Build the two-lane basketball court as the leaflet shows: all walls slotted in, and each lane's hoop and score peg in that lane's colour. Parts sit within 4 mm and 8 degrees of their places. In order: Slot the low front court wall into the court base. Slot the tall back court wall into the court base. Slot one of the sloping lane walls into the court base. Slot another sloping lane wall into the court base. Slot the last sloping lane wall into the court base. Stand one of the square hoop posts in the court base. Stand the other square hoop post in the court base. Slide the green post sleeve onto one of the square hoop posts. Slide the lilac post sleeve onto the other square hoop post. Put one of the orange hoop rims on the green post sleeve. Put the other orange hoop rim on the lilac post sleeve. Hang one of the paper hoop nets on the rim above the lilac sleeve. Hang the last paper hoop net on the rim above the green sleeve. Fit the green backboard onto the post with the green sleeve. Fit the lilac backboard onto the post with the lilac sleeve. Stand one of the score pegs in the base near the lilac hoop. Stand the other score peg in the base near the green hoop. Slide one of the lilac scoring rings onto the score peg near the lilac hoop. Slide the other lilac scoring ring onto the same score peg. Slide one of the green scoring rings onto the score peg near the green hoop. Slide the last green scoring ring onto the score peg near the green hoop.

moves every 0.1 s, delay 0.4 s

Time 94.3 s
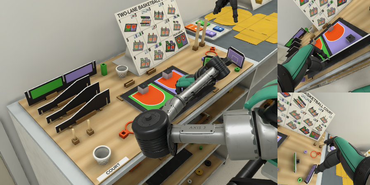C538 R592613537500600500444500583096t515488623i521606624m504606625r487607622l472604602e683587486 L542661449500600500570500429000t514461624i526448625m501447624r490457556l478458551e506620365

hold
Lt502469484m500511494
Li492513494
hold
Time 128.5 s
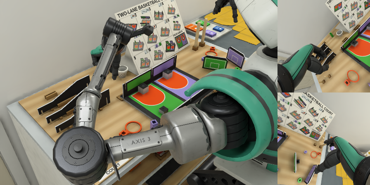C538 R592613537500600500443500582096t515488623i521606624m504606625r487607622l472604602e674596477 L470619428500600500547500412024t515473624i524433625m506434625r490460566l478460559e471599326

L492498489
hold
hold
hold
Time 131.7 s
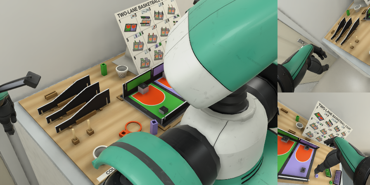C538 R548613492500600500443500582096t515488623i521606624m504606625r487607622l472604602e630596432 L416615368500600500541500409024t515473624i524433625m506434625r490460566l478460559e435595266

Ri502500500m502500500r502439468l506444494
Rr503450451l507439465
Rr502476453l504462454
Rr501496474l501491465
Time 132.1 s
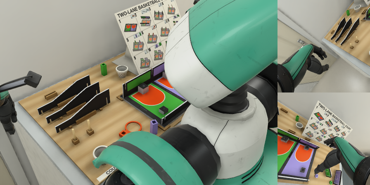C538 R548613492500600500443500582096t515488623i522605624m504606625r487577620l473589608e631596432 L416615368500600500541500409024t515473624i524433625m506434625r490460566l478460559e435595266

Rr500500491l500501488
Rr500500498l500501496
R498500500l501500498
R493500498499500502500
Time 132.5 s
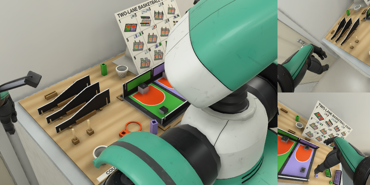C538 R548613492500600500443500582096t515488623i523606624m506606625r490540567l478538563e631596432 L416615368500600500541500409024t515473624i524433625m506434625r490460566l478460559e435595266

R484500495497500506500
R473500492495499509500
R462500488492499512500l500501499
R452500483489499516500
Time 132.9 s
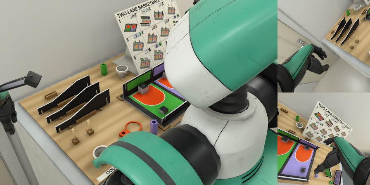C538 R546613491498600499443500582096t515488623i523606624m506606625r490540566l479538561e630596432 L416615368500600500541500409024t515473624i524433625m506434625r490460566l478460559e435595266

R445499478486500519500
R438497472481501521500
R433495465476502523500
R430492459470503524500
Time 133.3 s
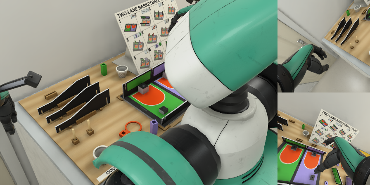C538 R531613486482598488442500582096t515488623i523606624m506606625r490540566l479539560e626594436 L416615368500600500541500409024t515473624i524433625m506434625r490460566l478460559e435595266

R429489454464504524500
R429486451458506523500e469497519
R432483451452508521500e466497518
R436481454446509518500e463499517
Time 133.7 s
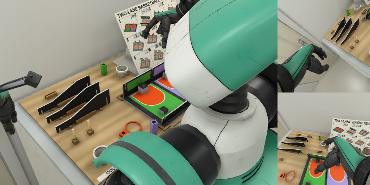C538 R502611470453577458443510582096t515488623i523606624m506606625r490540566l479539560e617592444 L416615368500600500541500409024t515473624i524433625m506434625r490460566l478460559e435595266

R440480460440511515500e461503516
R444479469436513512500e458505514
R448481481432514509500e459507511
R454481494430515508500
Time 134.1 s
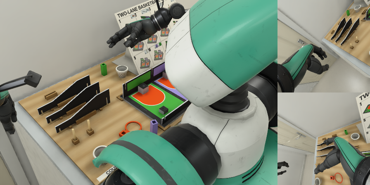C538 R468600446430509429443553563096t515488623i523606624m506606625r490540566l479539560e603591451 L416615368500600500541500409024t515473624i524433625m506434625r490460566l478460559e435594266

R460484506429517506500
R466491516428518506500
R472495525428519506500e466506501
R479502529428519507500e469503499
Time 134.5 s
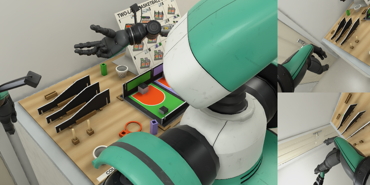C538 R449590441422450463442581512096t515488623i523606624m506606625r490540566l479539560e585594456 L415615368500600500541500409024t515473624i524433625m506434625r490460566l478460559e435595266

R485507529429521509500e471502498
R491515525431522509500e472503497
R496521520434523510500e474503496
R500526512438524510500e476502495
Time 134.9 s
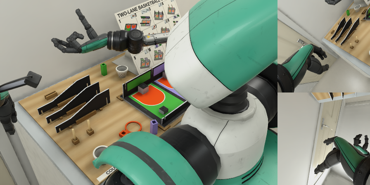C538 R436588453428448545431554452096t515488623i523606624m506606625r490540566l479539560e571596457 L415615368500600500541500409024t515473624i524433625m506434625r490460566l478460559e435595266

R503529503441524509500e477502495
R506531495445525508500e478502495
R508531488450526506500e478502494
R510528482456526505500e480501493
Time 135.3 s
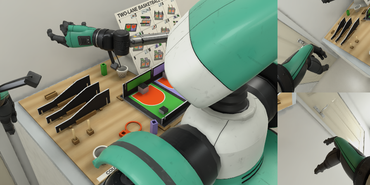C538 R435601463459519589409486461096t515488623i523606624m506606625r490540566l479539560e559597455 L416615368500600500541500409024t515473624i524433625m506434625r490460566l478460559e435594266

R511526477461526503500e481501493
R512522475465524501500e482501493
R513519475470523499500e484501493
R513515476475521498500e486501494
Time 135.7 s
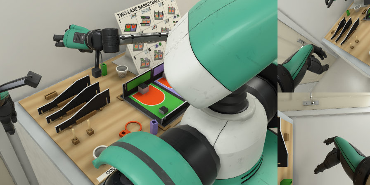C538 R440616457485574565407468515096t515488623i523606624m506606625r490540566l479539560e551598452 L415615368500600500541500409024t515473624i524433625m506434625r490460566l478460559e435595266

R512512477479518497500e488501494
R510509480483515497500e489501495
R509505483487513497500e491499495
R508505487491510497500e493501496
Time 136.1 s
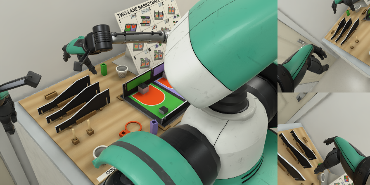C538 R445624446500594534416481551096t515488623i523606624m506606625r490540566l479539560e544599450 L416615368500600500541500409024t515473624i524433625m506434625r490460566l478460559e435595266

R505502491494507498500e495499497
R503502495
R501500498499501499500
hold
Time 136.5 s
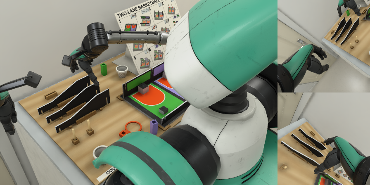C538 R449628438508599514428497569096t515488623i523606624m506606625r490540566l479539560e541599448 L416615368500600500541500409024t515473624i524433625m506434625r490460566l478460559e435595266

hold
hold
R500504501t500505501i500491501m500494500
R499509501t500511501i500486501m500489500
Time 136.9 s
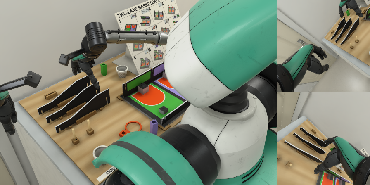C538 R450628437510599510430500572096t515488623i523606624m506606625r490540566l479539560e540599447 L416615368500600500541500409024t515473624i524433625m506434625r490460566l478460559e435595266

R498514501t500511501i501486500m500488500
R497516500t500512500i501489500m500488500
R497518500t500512500i500488500m500488500
R497519501t500512500i500487500m500488500
R497519501t500513500i500488500m500488500
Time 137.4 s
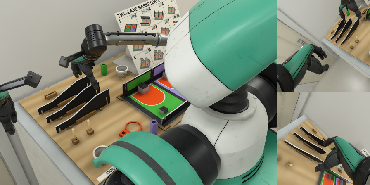C538 R450632437510599510430500571081t515498624i523592625m506596625r490540566l479539560e540601447 L416615368500600500541500409024t515473624i524433625m506434625r490460566l478460559e435595266

R497519501t500511500i500488500m500488500
R497518501t500510500i500493500m500488500
R497518501t500509500i500495500m500493500
R498515500t500508500i500497500m500495500
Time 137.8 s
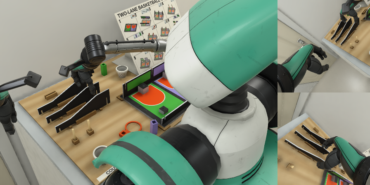C538 R448641437511599510430500571048t515514624i524575625m506579625r490540566l479539560e540605447 L416615368500600500541500409024t515473624i524433625m506434625r490460566l478460559e435595266

R499510500t500503500m501497500
R500505500t500499500i500499500m501499500
Rt500505499i500496499m500497499r500500499l500500499
Rt500502500i500499500m500499500l501500500
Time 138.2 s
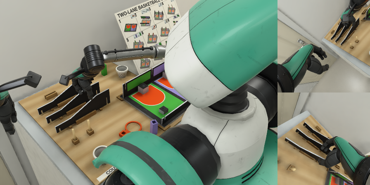C538 R447648438511599510430500571029t515525624i524568625m506569625r490540566l479539560e539608446 L416615368500600500541500409024t515473624i524433625m506434625r490460566l478460559e435595266

Rt500504499i500498499m500498499
Rt500499500i500502500m500500501l500500501
hold
Ri500502501
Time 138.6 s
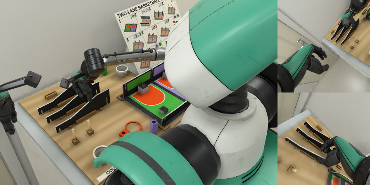C538 R447649438510599510430500571024t515527624i524565625m506567625r490540566l479539559e540609446 L416615368500600500541500409024t515473624i524433625m506434625r490460566l478460559e435595266

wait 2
R500502500m500500499
R500505500
R500509500e501501501
R500511500e501501501
R500512500
R501512500
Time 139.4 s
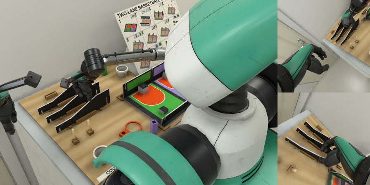C538 R447650438510599510430500571026t515526624i524568626m506567625r490540566l478539560e540609446 L416615368500600500541500409024t515473624i524433625m506434625r490460566l478460559e435595266

R501512500
R501511501
R500509501
R500506500
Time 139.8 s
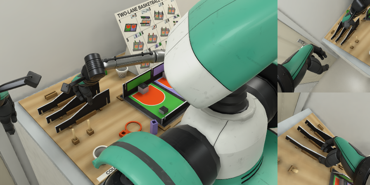C538 R447654438511599510430500571026t515526624i524568626m506567625r490540566l478539560e540611446 L416615368500600500541500409024t515473624i524433625m506434625r490460566l478460559e435595266

hold
hold
hold
hold
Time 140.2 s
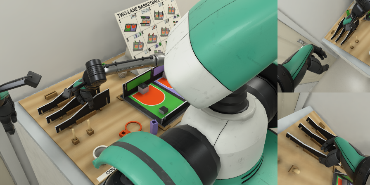C538 R447659438510599510430500572026t515526624i524568626m506567625r490540566l478539560e540612446 L416615368500600500541500409024t515473624i524433625m506434625r490460566l478460559e435595266

Rt501506501i497493500m498493501
Rt501512500i498494500m497493501
Rt501512500i498494500m498493501
Ri500494500m500492500
Ri500494500m500494499
Ri500494500
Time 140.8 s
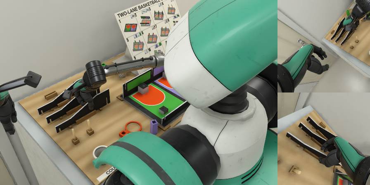C538 R447659438510599510430500571020t515529625i522564626m505564626r490540566l478539560e540613446 L416615368500600500541500409024t515473624i524433625m506434625r490460566l478460559e435595266

Rm500497498
Rt499503500m500496498
Rt499505499i499497499m501495498
Rt498506498i499497498m501494498
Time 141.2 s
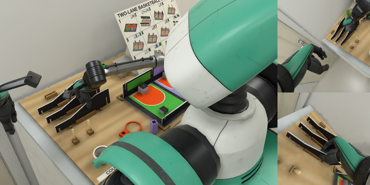C538 R447659438510599510430500571004t516538625i522557626m504556626r490540566l478539560e540613446 L416615368500600500541500409024t515473624i524433625m506434625r490460566l478460559e435595266

Rt498507498i499498499
Rt499509497i499498498
hold
R500498500
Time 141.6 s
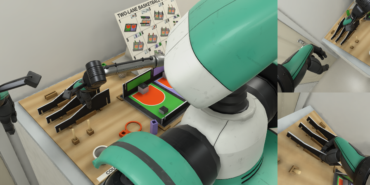C538 R447659438510599510430500571002t515538625i521555626m504554625r490540566l478539560e540613446 L416615368500600500541500409024t515473624i524433625m506434625r490460566l478460559e435595266

R500495500
R500491500
R500488500
R501483500
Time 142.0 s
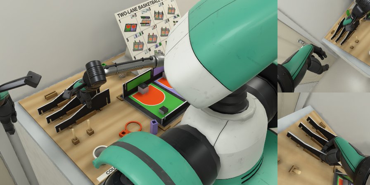C538 R447659438510599510430500571001t515539625i520555625m505554626r490540566l478539560e540612446 L416615368500600500541500409024t515473624i524433625m506434625r490460566l478460559e435595266

R502480499
R503476499
R503472499e500486503
R504471499e500485503
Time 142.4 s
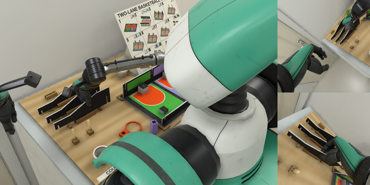C538 R447655438510599510430500571001t515539625i520555625m505554626r490540566l478539560e540611446 L416615368500600500541500409024t515473624i524433625m506434625r490460566l478460559e435595266

R504472500e500487502
R503478500
R502484499
R501492499
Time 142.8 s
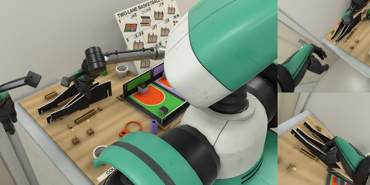C538 R448644437510599510430500571001t515539625i520556625m505554625r490540566l478539560e540606447 L416616368500600500541500409024t515473624i524433625m506434625r490460566l478460559e435595266

hold
hold
hold
hold
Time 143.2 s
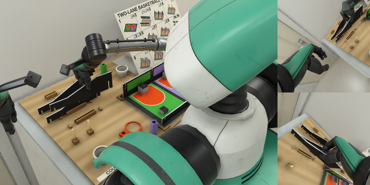C538 R449636437510599510430500571001t515539625i520556625m505554625r490540566l478539560e540603447 L416615368500600500541500409024t515473624i524433625m506434625r490460566l478460559e435595266

R508499504500497500500
R516499508500492500500
R525499513500488500500
R531499515500485501500
R534499517500484501500
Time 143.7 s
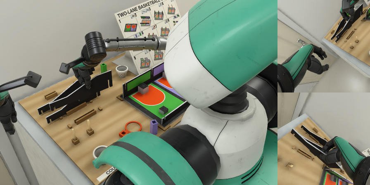C538 R450635438510599511429500570001t515539625i520556625m505554625r490540566l478539560e541603448 L415616368500600500541500409024t515473624i524433625m506434625r490460566l478460559e435595266

R534500517500484500500e549499511
R533500517500484499500e549497507
R533499517500484500500
R533499517500484500500
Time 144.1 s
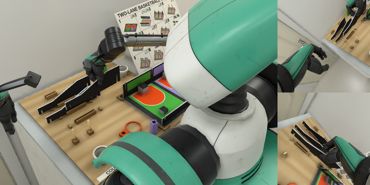C538 R462635444507599513416499554001t515539625i520556625m505554625r490540566l478539560e559604454 L416615368500600500541500409024t515473624i524433625m506434625r490460566l478460559e435595266

R534501517500484500500
R533500518500484500500
R533500518499484500500
R532499518499484500500
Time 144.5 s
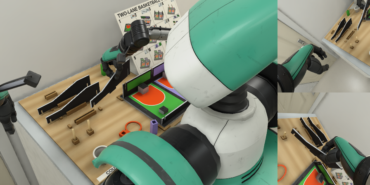C538 R476635451504599515405499532001t515539625i520556625m505554625r490540566l478539560e580604456 L416615368500600500541500409024t515473624i524433625m506434625r490460566l478460559e435595266

R533499519500485500500
R533499520500485500500
R533501521500484500500
R533500522500484500500
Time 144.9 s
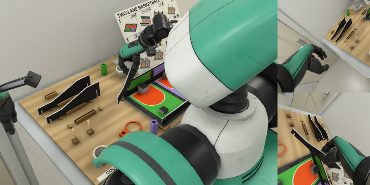C538 R492635460499599515400498506001t515539625i520556625m505554625r490540566l478539560e598602453 L416615368500600500541500409024t515473624i524433625m506434625r490460566l478460559e435595266

R533500522500484499500
R533500522500484499500
R533501522500485500500
R533501523500485500500
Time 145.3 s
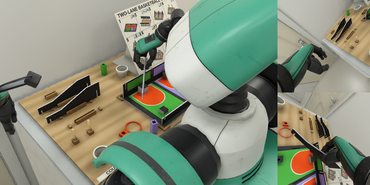C538 R504635468496599515401498486001t515539625i520556625m505554625r490540566l478539560e611599448 L416615368500600500541500409024t515473624i524433625m506434625r490460566l478460559e435595266

R533501524500485499500
R533501524500485499500
R533501524500485500500
R532501524500485500500
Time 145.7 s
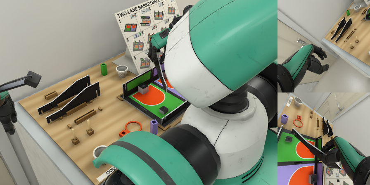C538 R518635478492599514407498464001t515539625i520556625m505554625r490540566l478539560e617598444 L416615368500600500541500409024t515473624i524433625m506434625r490460566l478460559e435595266

R532501525500485499500
R532500524500485499500
R532500524500485499500
R532500525501485499500e485501509
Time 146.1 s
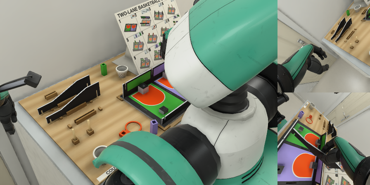C538 R532636488489599512417498444001t515539625i520556625m505554625r490540566l478539560e617598444 L416615368500600500541500409024t515473624i524433625m506434625r490460566l478460559e435595266

R529502523501486499500e483500510
R520506515500490499500
R510510507500495499500
R503509503
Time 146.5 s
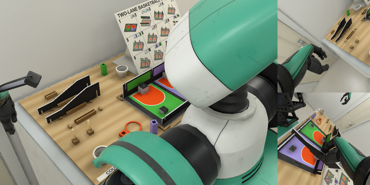C538 R546636498487599509431498427001t515539625i520556625m505553625r490540566l478539560e612599447 L416615368500600500541500409024t515473624i524433625m506434625r490460566l478460559e435595266

R501505501
R500502500
R500500500500500499500
hold
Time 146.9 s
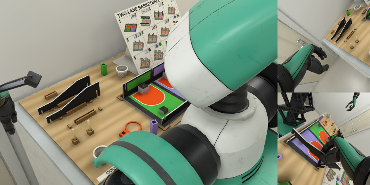C538 R552639503486599508439498421001t515539625i520556625m505553625r490540566l478539560e608600449 L416615368500600500541500409024t515473624i524433625m506434625r490460566l478460559e435595266

hold
hold
hold
R500500499
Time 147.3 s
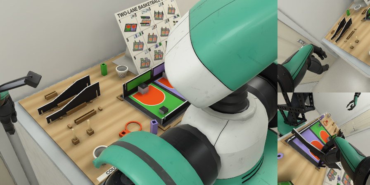C538 R552640503487599508439498421001t515539625i520556625m505553625r490540566l478539560e608600449 L416615368500600500541500409024t515473624i524433625m506434625r490460566l478460559e435595266

R500501499
R500501500500499500500
R500501500
hold
R501501499
R501501499500499500500
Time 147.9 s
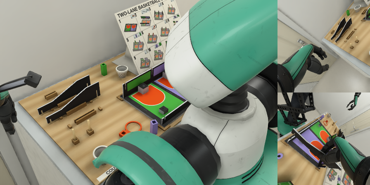C538 R552640503487599508439498421001t515539625i520556625m505553625r490540566l478539560e608600449 L416615368500600500541500409024t515473624i524433625m506434625r490460566l478460559e435595266

hold
R500500500
hold
hold
